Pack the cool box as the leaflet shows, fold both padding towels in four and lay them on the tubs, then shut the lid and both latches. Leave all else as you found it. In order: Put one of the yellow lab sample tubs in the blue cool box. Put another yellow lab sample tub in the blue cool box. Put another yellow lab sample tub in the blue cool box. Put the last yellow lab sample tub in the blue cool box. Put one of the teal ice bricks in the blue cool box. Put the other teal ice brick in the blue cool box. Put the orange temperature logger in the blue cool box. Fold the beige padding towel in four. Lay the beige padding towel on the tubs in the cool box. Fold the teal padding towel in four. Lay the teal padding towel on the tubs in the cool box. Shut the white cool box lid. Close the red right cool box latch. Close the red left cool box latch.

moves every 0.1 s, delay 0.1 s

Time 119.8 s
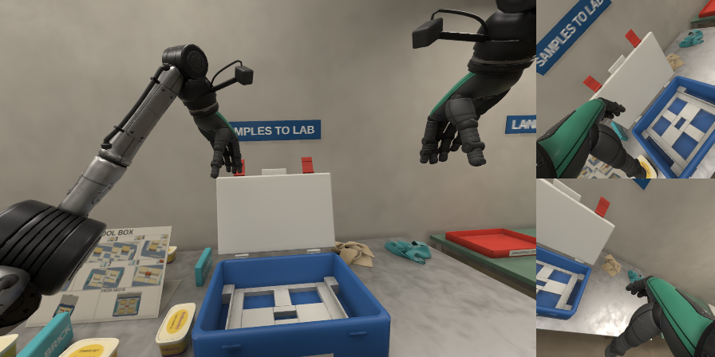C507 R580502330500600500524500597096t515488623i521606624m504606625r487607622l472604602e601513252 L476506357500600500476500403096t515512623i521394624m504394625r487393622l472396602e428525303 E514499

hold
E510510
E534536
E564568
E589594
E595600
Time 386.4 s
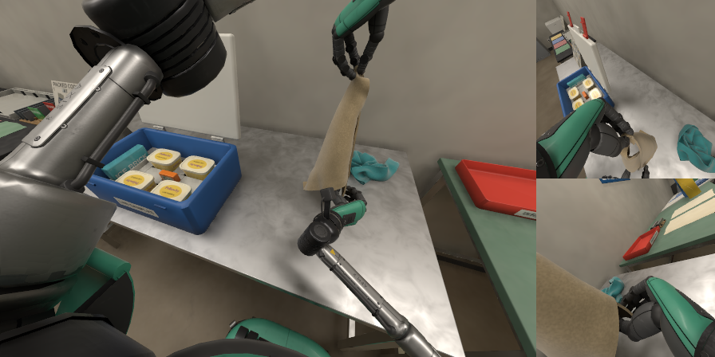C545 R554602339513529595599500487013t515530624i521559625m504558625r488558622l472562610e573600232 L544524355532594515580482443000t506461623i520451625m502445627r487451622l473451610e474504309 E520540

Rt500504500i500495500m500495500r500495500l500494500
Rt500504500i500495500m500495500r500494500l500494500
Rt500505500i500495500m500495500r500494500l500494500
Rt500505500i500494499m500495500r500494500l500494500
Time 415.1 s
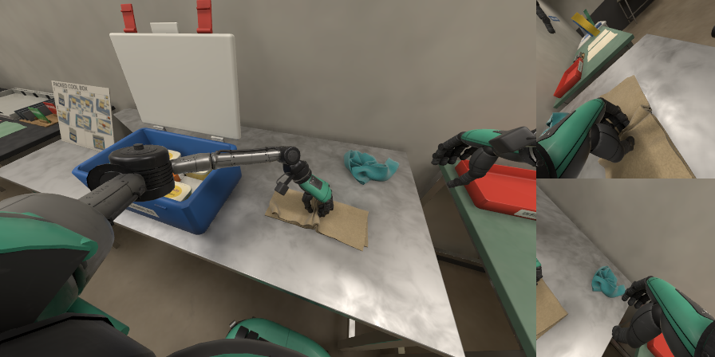C545 R597570324502598517508483598047t515516624i521578625m504577625r488578622l472580609e623550215 L534623335502600499407502537013t516464623i521436625m504436625r488439622l472438609e437558316 E520540

Lt501482493i500511497m500507498r500502500l500502500
L499502500
L499501500t501482493m500508498r500502500
Lt501481492i499511496r500502500l500501500
L499502500i499512496r500502500l500501500
Lm500508497r500502500l500502500
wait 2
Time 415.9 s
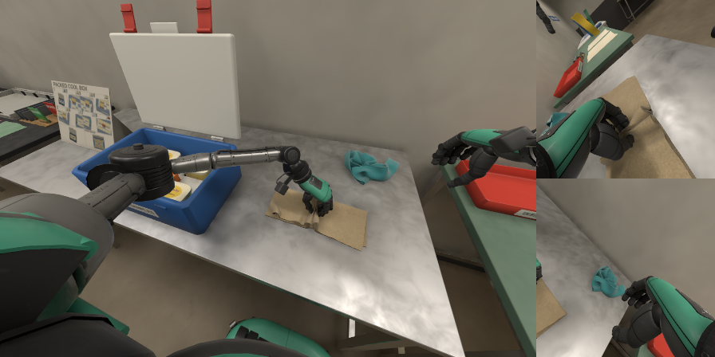C545 R597570324502598517508483598047t515516624i521578625m504577625r488578622l472580609e623550215 L534623335502600499407502537009t516462623i520438625m504438625r487442622l472441609e437558316 E520540

Lr500502499
L499501500t502480492
L499498500
L499495500
L500490500m501508497
L500487500500500501500i500513496
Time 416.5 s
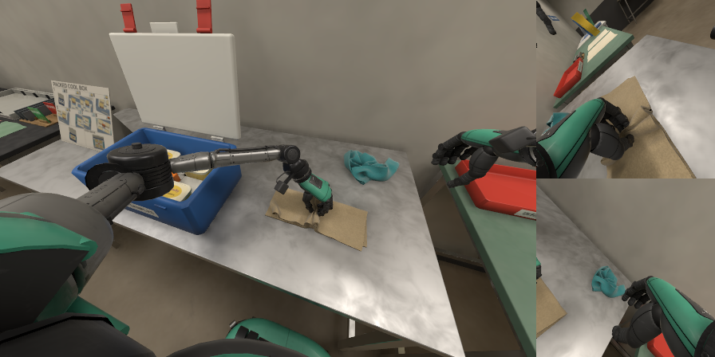C545 R597570324502598517508483598047t515516624i521578625m504577625r488578622l472580609e623550215 L534621335501600499407502537009t516462623i520438625m504438625r487443622l472442609e437557316 E520540

L500485500
L499484500
L499484500m500509497
L500485499
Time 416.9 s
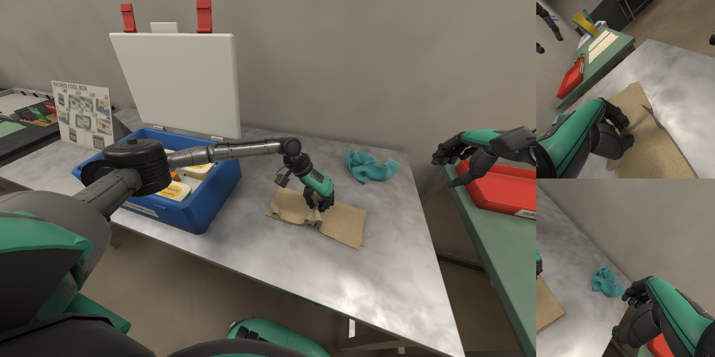C545 R597570324502598517508483598047t515516624i521578625m504577625r488578622l472580609e623550215 L533615335501600499407501537009t516462623i520438625m504438625r487443622l472442609e436555316 E520540

L501486500500499501500r500501500l500501500
L501485500
L501484500500500501500r500501500
L500486500
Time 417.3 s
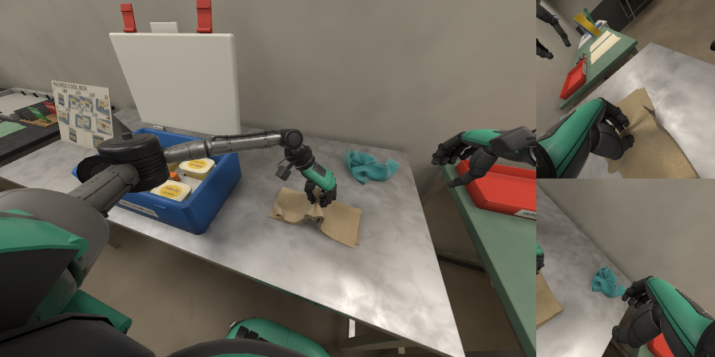C545 R597570324502598517508483598047t515516624i521578625m504577625r488578622l472580609e623550215 L534609335500600500407500536008t516462623i520439625m504439625r487443622l472442609e435552317 E520540

L500489500r500501500
L500492501
Li500513496
hold
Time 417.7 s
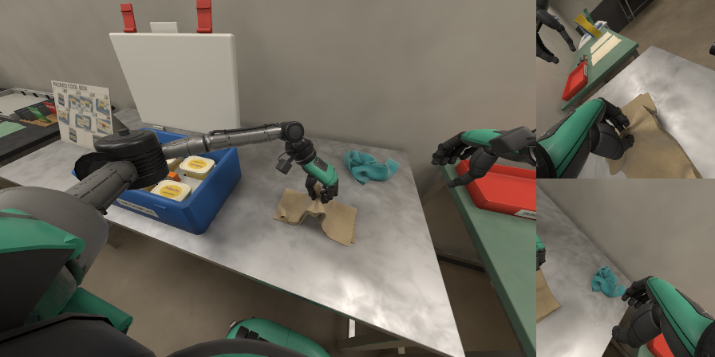C545 R597570324502598517508483598047t515516624i521578625m504577625r488578622l472580609e623550215 L534605336499600499407500537008t516462623i520439625m504439625r487444622l472442609e435551317 E520540

Lt502479492
Lt502479491m501509497r500501500
L500498499l500501500e500495501
L500493499t502478491i499513495r500502500
L500487500
L500480500
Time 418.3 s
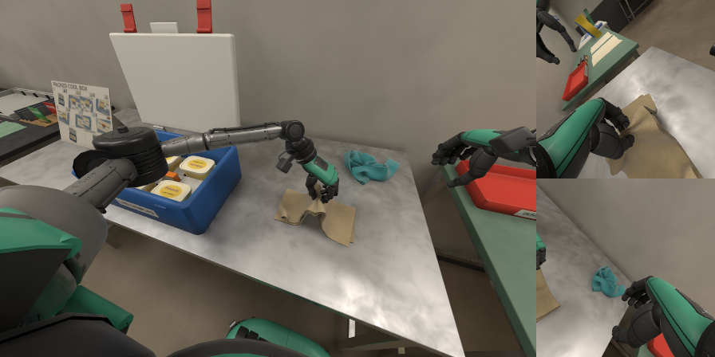C545 R597570324502598517508483598047t515516624i521578625m504577625r488578622l472580609e623550215 L534604335499600499407500537008t516462623i521439625m504439626r487444622l472443609e435549318 E520540

L501475500i500514495
L501473499m500510496
L501473499
L500473501
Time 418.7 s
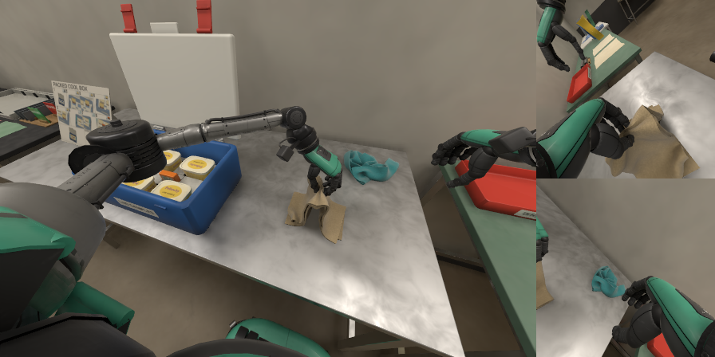C545 R597570324502598517508483598047t515516624i521578625m504577625r488578622l472580609e623550215 L534595335500600500407500537008t516462623i521439625m504439626r487445622l472443609e435546318 E520540

L500472502
L499472501500499500500e499486502
L498472500e497485501
L497472499500498500500
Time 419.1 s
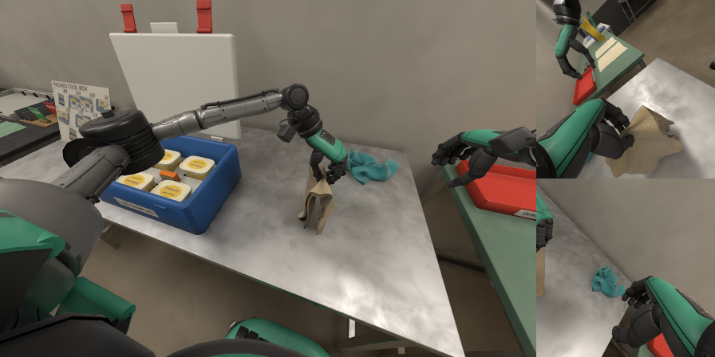C545 R597570324502598517508483598047t515516624i521578625m504577625r488578622l472580609e623550215 L534584336500600500407500536008t516462623i521439625m503439626r487445622l472443609e435541319 E520540

L497472499500497500500
L496473499500496501500
L495474500500496500500
L495474501500497500500
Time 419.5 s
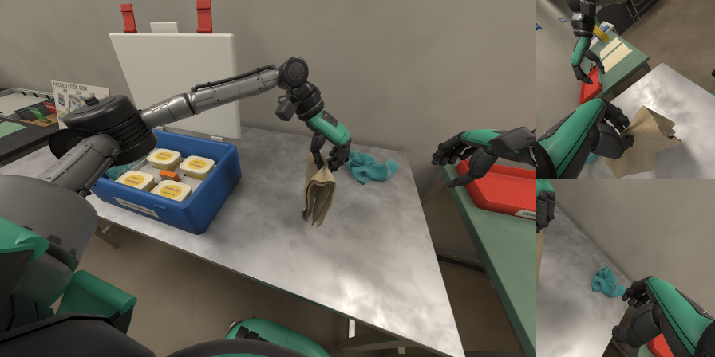C545 R597570324502598517508483598047t515516624i521578625m504577625r488578622l472580609e623550215 L533573336499600500405499533008t516462623i521439625m503439626r487445622l472443609e434536319 E520540

L495473501499497500500
L495472501499496500500
L494473500500497500500e494486498
L494477499500498500500
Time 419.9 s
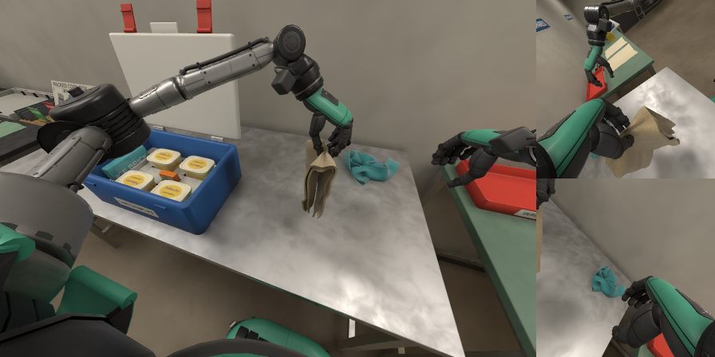C545 R597570324502598517508483598047t515516624i521578625m504577625r488578622l472580609e623550215 L531562336499600499404500528008t515462623i521439625m503439626r487445622l472443609e432532319 E520540

L495484499500498500500
L497492500
hold
hold
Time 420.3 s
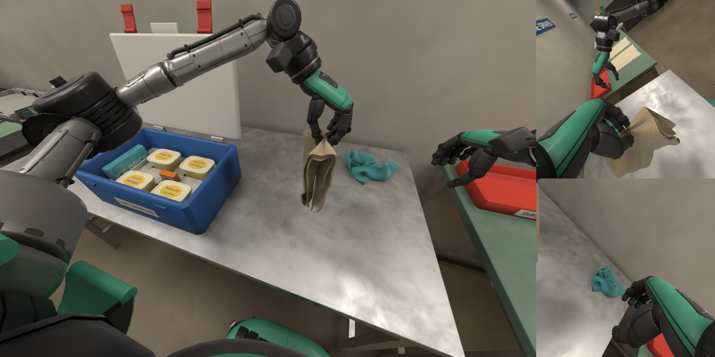C545 R597570324502598517508483598047t515516624i521578625m504577625r488578622l472580609e623550215 L529555336500600499403500525008t515462623i521439625m503439626r487445622l472443609e431529318 E520540

hold
hold
hold
hold
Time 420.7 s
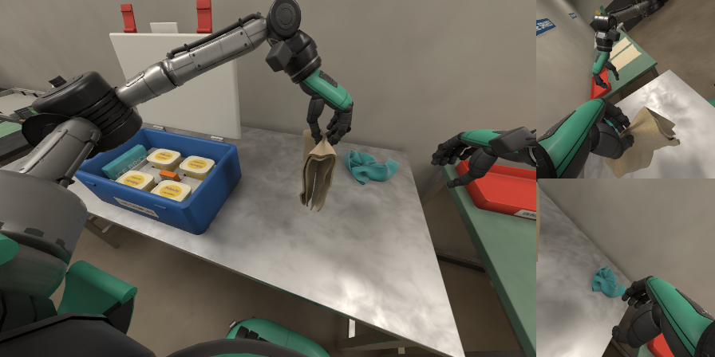C545 R597570324502598517508483598047t515516624i521578625m504577625r488578622l472580609e623550215 L529555336500600499403500525008t515462623i521439625m503439626r487445622l472443609e431529318 E520540

hold
hold
hold
hold
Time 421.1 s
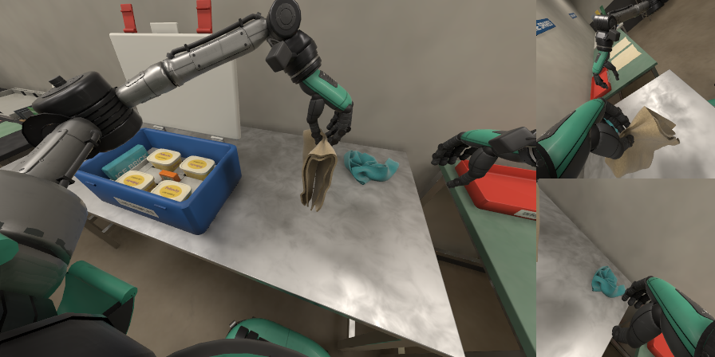C545 R597570324502598517508483598047t515516624i521578625m504577625r488578622l472580609e623550215 L529555336500600499403500525008t515462623i521439625m503439626r487445622l472443609e431529318 E520540

hold
hold
hold
hold
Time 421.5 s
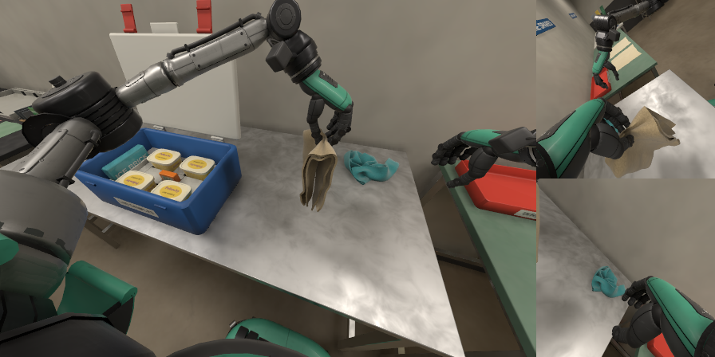C545 R597570324502598517508483598047t515516624i521578625m504577625r488578622l472580609e623550215 L529555336500600499403500525008t515462623i521439625m503439626r487445622l472443609e431529318 E520540

hold
L494495501500497500500
L486490503500494500500
L476485505500491500500
L468482506500489500500
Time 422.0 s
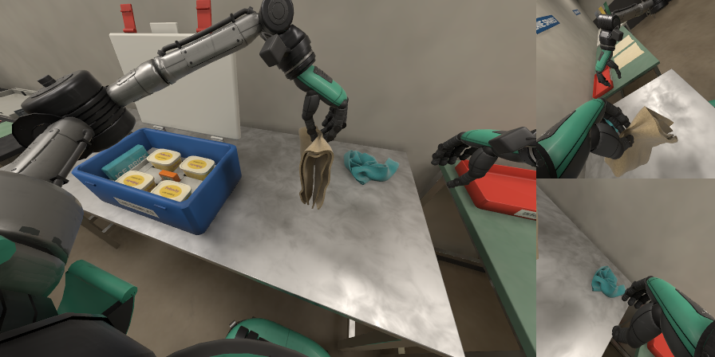C545 R597570324501598517508483598047t515516624i521578625m504577625r488578622l472580609e623550215 L525552337499600499402500520008t515462623i521439625m503439626r487445622l472443609e428528318 E520540

L464482508500488500500l500501500
L463483509500488500500
L463486511500487501500e472495486
L462488512500487501500e473495485
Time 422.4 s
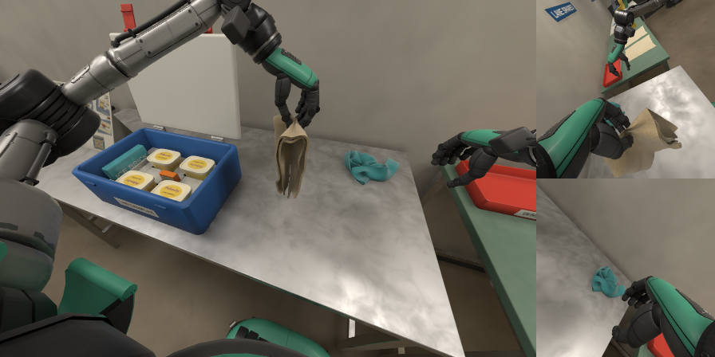C545 R597570324502598517508483598047t515516624i521578625m504577625r488578622l472580609e623550215 L511546340500600499400500503008t514462623i521440625m503439626r487445622l472444609e417527313 E520540

L461491513500487500500e472499483
L461494514500487500500e474501483
L460495515500487500500e475502482
L460496515500488500500t505477490e477502482
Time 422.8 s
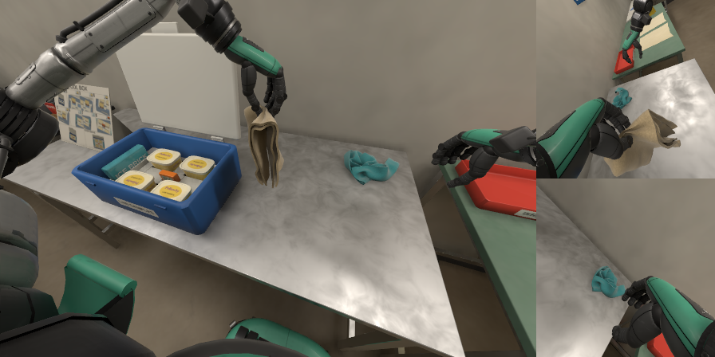C545 R597570324502598517508483598047t515516624i521578625m504577625r488578622l472580609e623550215 L495542346500600500401500484008t512462623i521440625m503439626r487445622l472444609e405526306 E520540

L459496515500488499500
L459498515500488499500
L461498515500487500500
L463496515500487500500
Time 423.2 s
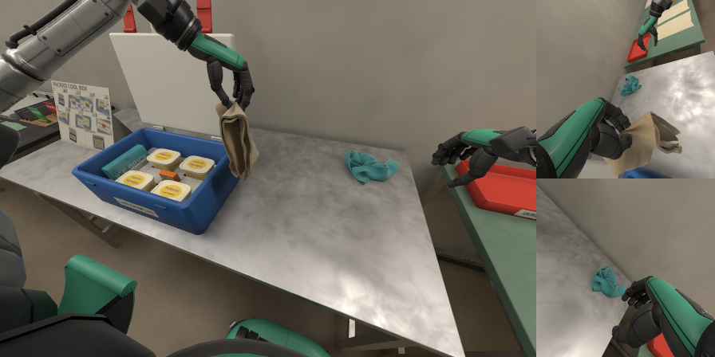C545 R597570324502598517508483598047t515516624i521578625m504577625r488578622l472580609e623550215 L478541352502600500405501468008t511462623i521440625m504439626r487444623l472444609e396527298 E520540

L464496515501488500500r501502499
L463498515501488500500
L462499515500488500500
L461499516500487500500
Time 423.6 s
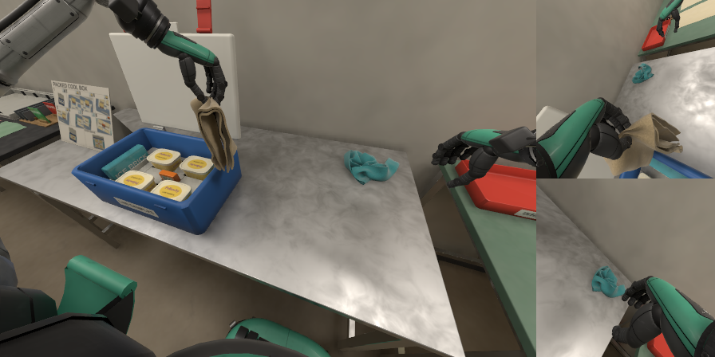C545 R597570324502598517508483598047t515516624i521578625m504577625r488578622l472580609e623550215 L463540358502600501413502452008t510462623i521441625m504439626r488444623l472444609e390528292 E520540

L461499517500488500500
L461500517500488500500r500503499
L461501517501488500500
L461500516501488499500
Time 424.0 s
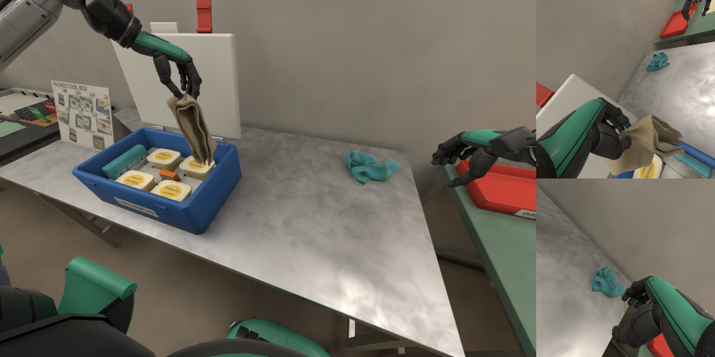C545 R597570324502598517508483598047t515516624i521578625m504577625r488578622l472580609e623550215 L446540365502600501422502437008t510463623i521441625m504439626r487444623l472444609e387529288 E520540

L461499517501489499500
L462499518501490500500
L464501519501491500500
L466502520501491500500
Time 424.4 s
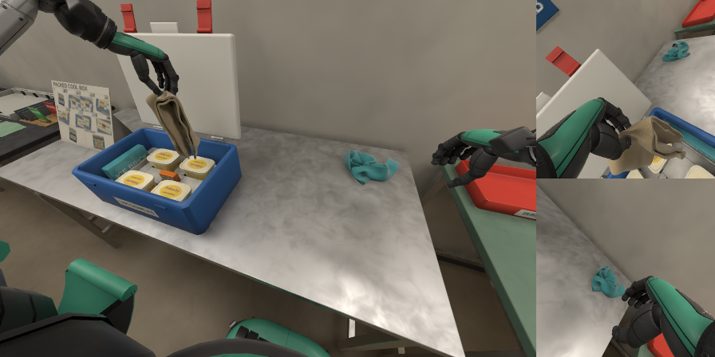C545 R597570324502598517508483598047t515516624i521578625m504577625r488578622l472580609e623550215 L430540372503600502432504426008t509463623i521441625m504439626r487444623l472444609e385530285 E520540

L466503521500491500500
L466503521500491500500
L465504520501491500500
L466504519501491500500e502497504
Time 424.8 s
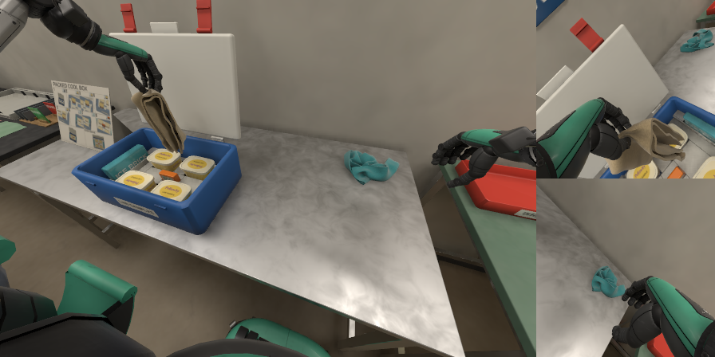C545 R597570324502598517508483598047t515516624i521578625m504577625r488578622l472580609e623550215 L416542381504600503442504419008t508463623i521442625m504439626r487444623l472444609e386530286 E520540

L466505519501490500500e503497506
L466507520501490500500e504497506
L467512521501488500500
L469514522502487500500
